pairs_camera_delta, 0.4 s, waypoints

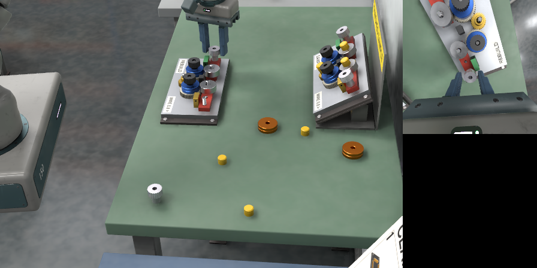R 31 -197 1479, 7 80 60, -89 -22 40, 34. Base. Camera 790, -7 -80 -60

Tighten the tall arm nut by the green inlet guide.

position x=+0 y=+1 z=-1 rotation rx=-3.8 ry=-45.1 rz=-34.1 grip=+5 | base forward=+0 left=+0 turn_left=+0.0
